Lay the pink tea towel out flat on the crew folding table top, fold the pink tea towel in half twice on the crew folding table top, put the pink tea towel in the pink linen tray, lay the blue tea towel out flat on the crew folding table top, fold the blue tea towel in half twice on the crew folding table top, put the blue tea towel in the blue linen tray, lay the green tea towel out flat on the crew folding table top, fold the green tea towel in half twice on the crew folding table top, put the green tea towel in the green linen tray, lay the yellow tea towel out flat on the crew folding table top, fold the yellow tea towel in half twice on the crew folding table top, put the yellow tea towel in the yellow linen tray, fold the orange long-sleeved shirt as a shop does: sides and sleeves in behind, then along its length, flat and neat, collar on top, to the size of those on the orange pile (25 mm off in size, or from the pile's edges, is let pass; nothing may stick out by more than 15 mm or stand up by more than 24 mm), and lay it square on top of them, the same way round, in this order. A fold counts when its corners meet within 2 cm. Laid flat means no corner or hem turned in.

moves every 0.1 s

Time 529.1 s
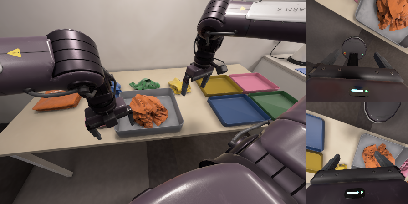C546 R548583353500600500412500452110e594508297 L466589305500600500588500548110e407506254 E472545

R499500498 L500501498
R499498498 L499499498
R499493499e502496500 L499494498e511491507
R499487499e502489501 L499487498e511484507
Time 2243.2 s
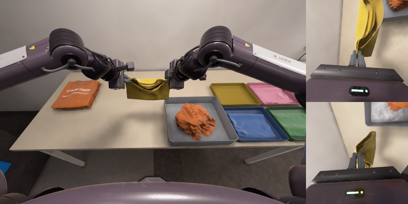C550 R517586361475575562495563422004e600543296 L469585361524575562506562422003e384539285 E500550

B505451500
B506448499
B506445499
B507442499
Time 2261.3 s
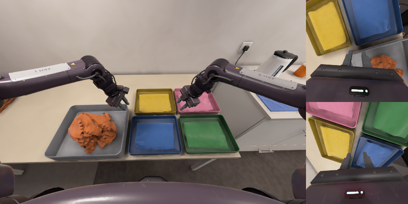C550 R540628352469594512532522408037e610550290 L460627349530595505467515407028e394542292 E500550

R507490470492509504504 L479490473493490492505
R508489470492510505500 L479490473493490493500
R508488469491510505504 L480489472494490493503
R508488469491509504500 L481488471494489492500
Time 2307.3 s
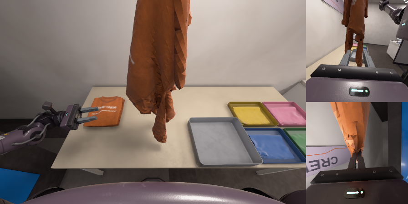C550 R508479336423534553443501418005e609509272 L436602323599495516516500401039e370554242 E500550

L507503499500500497506
L513507499501501495500
L519510499501501492508
L523511499501501490500
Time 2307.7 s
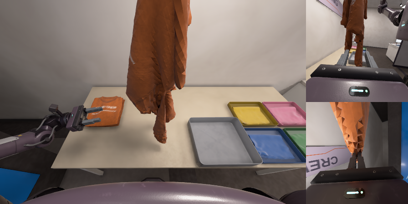C550 R508479336423534553443501418005e610509273 L441604323598487515515500401050e371558250 E500550

L523512499502501490505
L523512499502502490500
L523511498501502489505
L523511498501501489500
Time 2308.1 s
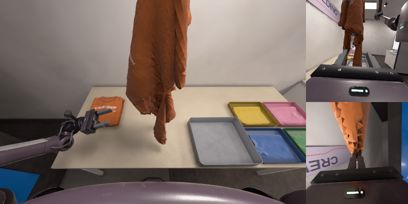C550 R508479336423534553443501418005e609509272 L451609323595472512512500401060e376572260 E500550

L523511498501501489505
L524511498501501489500e520539504
L523512498502501490505e522540498
L521512497502501491500e524538496
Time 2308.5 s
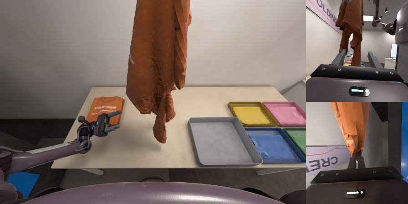C550 R508479335423534553443501418005e609509272 L461614323590456510511500401070e385589262 E500550

L519511497501501491500e524535494
L514508498500501493500e518525494
L508505499500501496500e511514495
R500500498
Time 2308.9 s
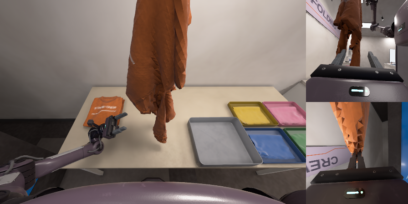C550 R508479335423534553443501418005e609509272 L467617322585447508509500400070e394601259 E500550

hold
hold
hold
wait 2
L501501499
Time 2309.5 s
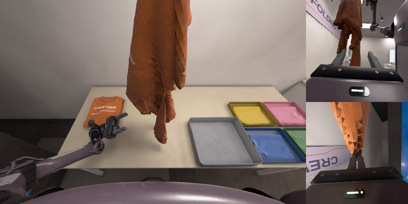C550 R508479336423534553443501418005e609509272 L467618322585447508509500400070e394602259 E500550

L501502499
hold
hold
hold
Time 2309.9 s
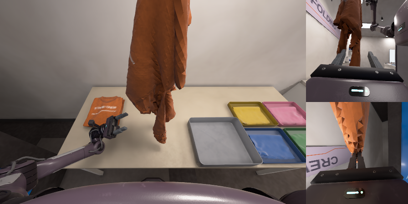C550 R508479336423534553443501418005e609509272 L467618322585447508509500400070e394602259 E500550

hold
hold
hold
hold
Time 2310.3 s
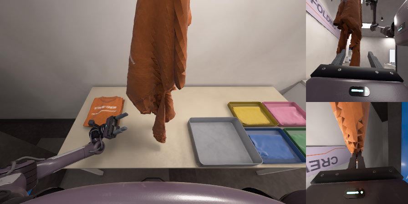C550 R508479336423534553443501418005e609509272 L467618322585447508509500400070e394602259 E500550

hold
L502499499
L505498500500500501503
L509495501500500502500e489485509
L513492501500500503500e486480510
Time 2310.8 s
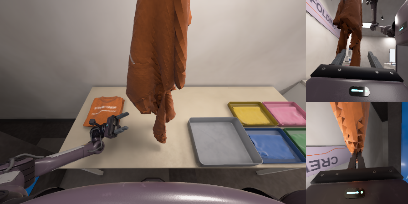C550 R508479336423534553443501418005e609510272 L469617323585448508509500400070e392599261 E500550

L517490501500500504500e487477512
L518490501500500504494e490477514
L518490501500500504500
L518490501500500504493
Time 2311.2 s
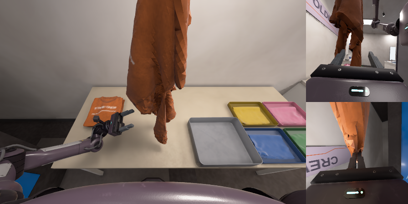C550 R508479336423534553443501418005e609510272 L477612324588453508509500400069e388590266 E500550

L516490500500500503500
L514492500500500503500
L513493499
L511494499
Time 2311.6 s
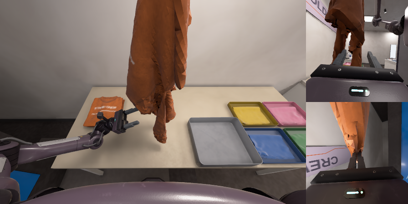C550 R508479336423534553443501418005e609510272 L483608324590456508509500400066e386585269 E500550

L511494500
L511494500
L511493500
L511493500
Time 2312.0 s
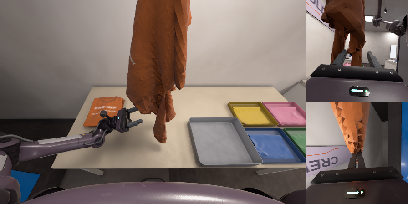C550 R509479336423534553443501418005e609510272 L488605325590456508509500400066e387584271 E500550

L511493499
L510494499
L510495499
L509495500
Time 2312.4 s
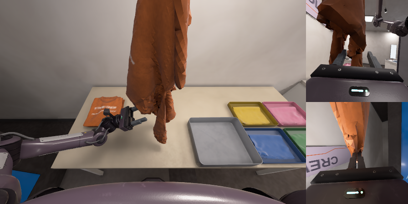C550 R508479335423534553443501418005e609510272 L493602325590456508509500400066e387583273 E500550

L507496499
L504498499
hold
hold
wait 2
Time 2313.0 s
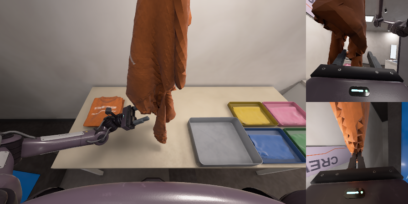C550 R508479335423534553443501418005e609510272 L495601325590456508509500400066e388583274 E500550

hold
L500500499500500500489
hold
hold
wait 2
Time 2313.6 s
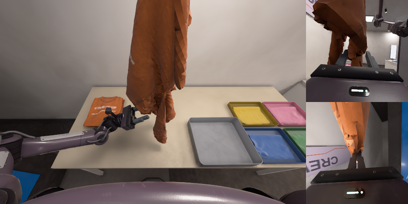C550 R508479335423534553443501418005e609510272 L495600325590456508509500400055e387583274 E500550

hold
L500501498500500500489
hold
L500501498500500500489
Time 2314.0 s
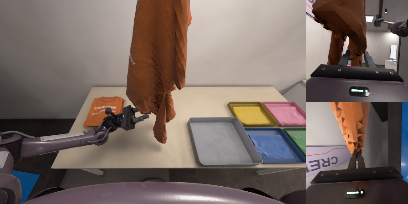C550 R508479335423534553443501418005e609510272 L495601325590456508509500400037e387583274 E500550

hold
L500500499500500500489
hold
L500500499500500500490
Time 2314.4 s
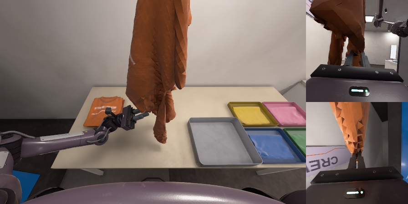C550 R508479335423534553443501418005e609510272 L494600325590456508509500400015e387583274 E500550

hold
L501501498500500500489
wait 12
L500500499500500500514
L500501499500500500506
L500501498501500500540
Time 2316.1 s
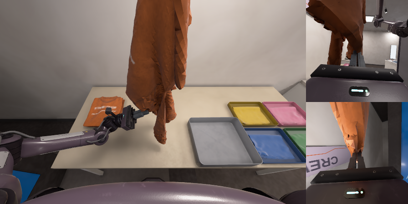C550 R508479335423534553443501418005e609510272 L495601325590456508509500400002e387583274 E500550

hold
L500500497500500500540
L500497496500500500540
L501495496500500500540
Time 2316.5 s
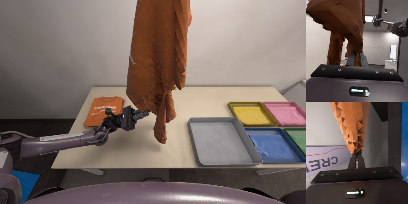C550 R508479335423534553443501418005e609510272 L495600325590456508509500400014e387583273 E500550

L501493497500500500531
L501492498
L501491498
L501491498e497492503
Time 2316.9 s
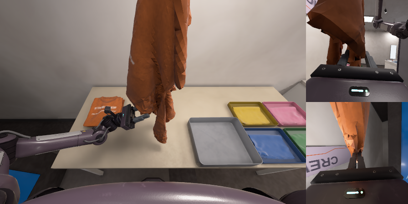C550 R508479335423534553443501418005e609510272 L495596324590456508509500400047e386581273 E500550

L501493498
L500496498
hold
hold
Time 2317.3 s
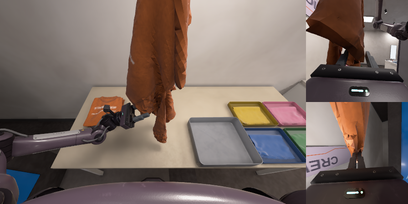C550 R508479336423534553443501418005e609509272 L495594324590456508509500400052e385579274 E500550

hold
L501500499500500500489
hold
hold
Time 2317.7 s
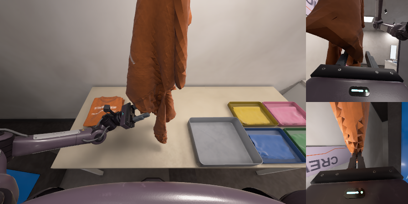C550 R508479335423534553443501418005e609509272 L495594324590456508509500400052e385579274 E500550

hold
L500501498
hold
L500501498500500500490
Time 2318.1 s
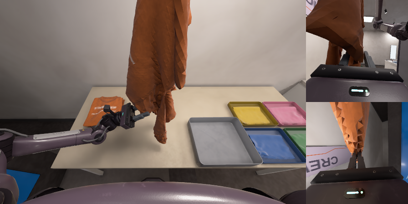C550 R508479335423534553443501418005e609509272 L495594324590456508509500400041e385579274 E500550

hold
L500501499500500500489
hold
L500500499
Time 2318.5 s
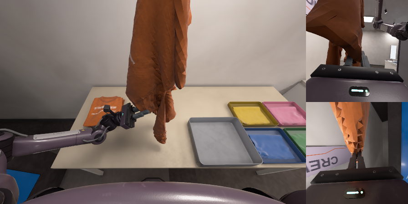C550 R508479335423534553443501418005e609509272 L495594324590456508509500400020e385579274 E500550

L500500499500500500490
hold
hold
hold
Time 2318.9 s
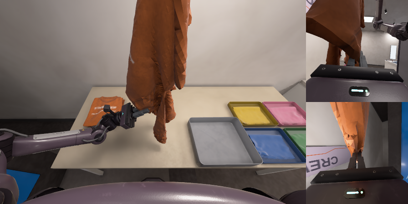C550 R508479335423534553443501418005e609509272 L495594324590456508509500400010e385579274 E500550

L500501498501500500495
L500501498501500500495
L500501498500500500500
hold
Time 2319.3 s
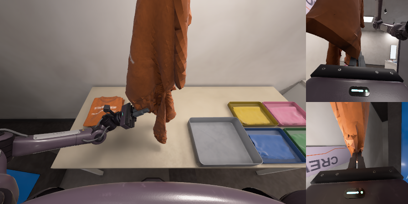C550 R508479335423534553443501418005e609509272 L495594324590456508509500400003e385579274 E500550

hold
hold
hold
hold
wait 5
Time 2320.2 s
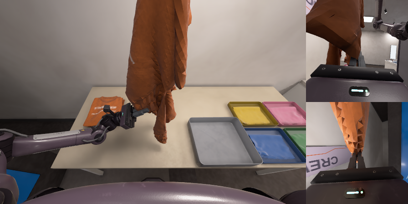C550 R508479335423534553443501418005e609509272 L495594324590456508509500400003e385579274 E500550

hold
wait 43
R503503498 L497498499500499501500
R507506498 L493494500499499502500
R512511498 L488490501499498504500
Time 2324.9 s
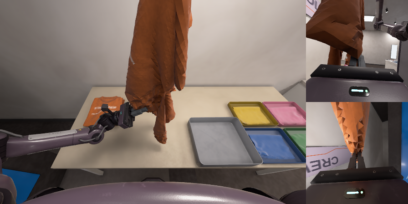C550 R510480335423534553443501418005e610511272 L493592324590458510510499401003e384577272 E500550

R517515499 L483486502499497505500
R521518500 L480483502498497506500
R522519499 L478482503498497507500
R522519499 L477482503498497507500
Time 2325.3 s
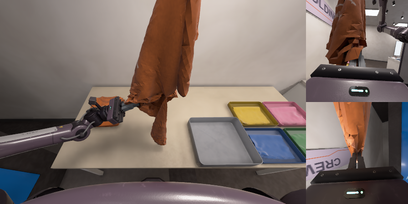C550 R518487336423534553443500418005e617518269 L485585326593466514515498401003e376567264 E500550

R523519500 L477482504498497506500
R522519500 L477482503498497506500
R522520500 L477481503499496507500
R519522500 L480479502499496507500
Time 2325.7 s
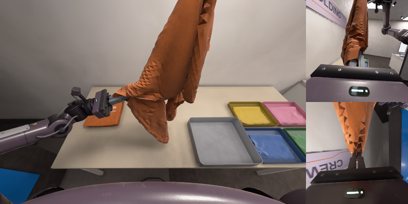C550 R529497337423534553443500418005e623527264 L474576328595478521521497402003e371558252 E500550

R516525500500499499500e509513488 L484477502498497506500
R514528500499498499500 L488475502498497506500
R512529500499497499500 L491474503498497506500
R511531501499497499500 L493473503498497507500
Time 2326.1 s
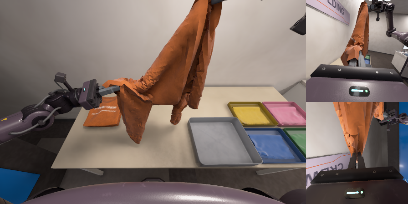C550 R535509338422536551446500416005e627534258 L469565330596488526526495403003e369552242 E500550

R511530501499498499500 L493472504498497507500
R510530501499498498500 L492472503498496506500
R510530500499497498500 L493471502498496506500
R510531499 L493471503498497507500
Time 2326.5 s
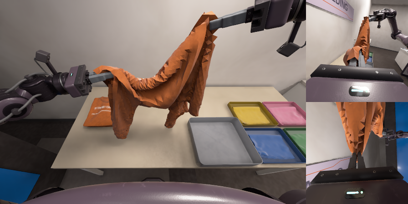C550 R539523339421539547449500414005e629540254 L466552332595498532532495405003e369550235 E500550

R511531499499498499500 L494471503498497507500
R512531500499497499500 L493472503499496506500
R512531501499497499500 L493472503499496506500
R510530501500498499500 L494472504498497506500
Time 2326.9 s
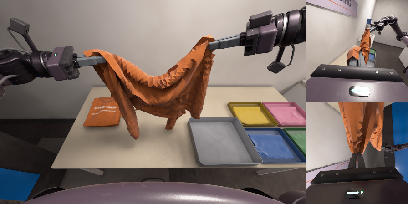C550 R544536340420541544452500412005e631545248 L463540334593509537537496407003e369549234 E500550

R506529500500498499500 L496471504498497506500
R500529500500498500500 L501471504498497506500
R495528500501497502500 L506472504499497505500
R492527500501497503500 L509472503499498504500
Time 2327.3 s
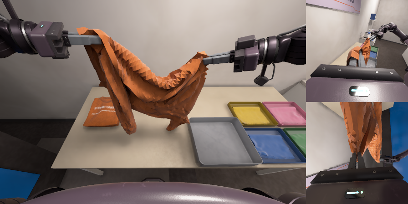C550 R544547341418540541455500411005e632547245 L463528336590517540541497409003e369548242 E500550

R491526500501498503500 L511472502499498504500
R490526500502498503500 L511473502499498505500e505488531
R490527499502497503500 L511473502499498505500e507484531
R491527499502497503500 L511472503499497504500
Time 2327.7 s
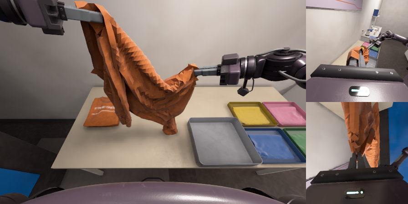C550 R539560341415535538459500409004e632549244 L469515338587524542544498410003e371544253 E500550

R492527499501498503500 L511472503499497504500
R492527499501498503500 L511472503499498504500
R491527500502497503500 L511472503499498504500
R491527501502497503500 L511472503499497504500
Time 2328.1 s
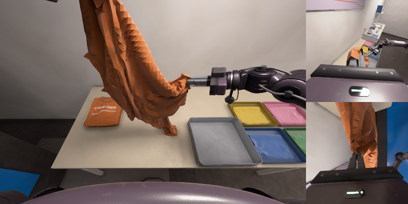C550 R535572342412531536463500407004e631550245 L473502340584531544547499412003e376535266 E500550

R491527501501498503500 L511472502499497504500
R491526500501498503500 L510474502499498504500
R492524499501498503500 L509477502499498504500e519471513
R494518499501498502500 L506483501500498503500e515476507
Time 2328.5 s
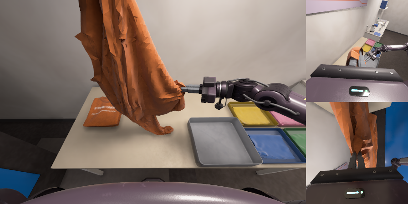C550 R531583342409526533465499406004e631552249 L478491342581537546550500413003e384524273 E500550

R496511499 L504489499
R498505499501500500490 L501495498
L499499498500500500500
hold
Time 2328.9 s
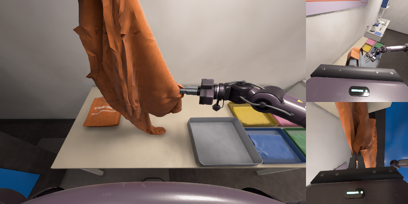C550 R531584343409526533466500406004e630552251 L479489342580538547550500414003e386520274 E500550

hold
hold
hold
L499500498
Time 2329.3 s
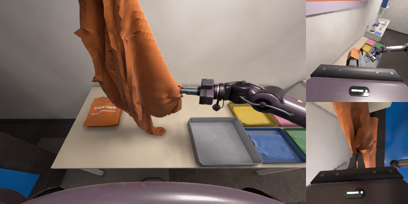C550 R531584343409526533466500406004e630552251 L479489342580538547550500414003e386520274 E500550

R499501498500500500514
R499501498500500500503
R500500498500499500527
R503500498500499501500
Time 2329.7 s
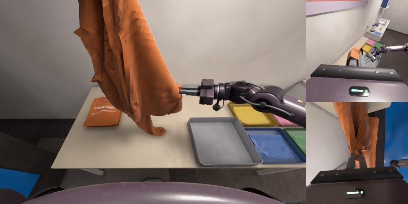C550 R531584343409526532466500406018e631552251 L479489342580538547550500414003e386520274 E500550

R507501498501500502522
R514501497501499503500
R520500495501498504504
R524501494502498504500
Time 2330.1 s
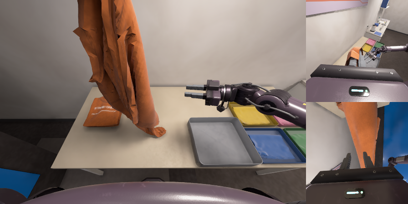C550 R538584342407521531468500405038e631552247 L479489342580538547550500414003e386520274 E500550

R525501494502498505503
R524500494502498505500
R524501494502498505503
R524501494501498505500
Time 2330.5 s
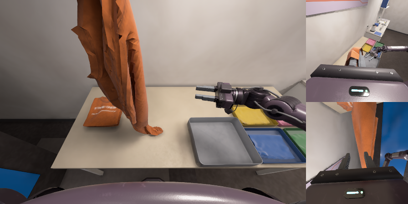C550 R549585340405513529471500404044e631552242 L479489342580538547550500414003e386520274 E500550

R523500494501498505503
R524500494502499505500
R524500494502499506503
R522500494502498505500
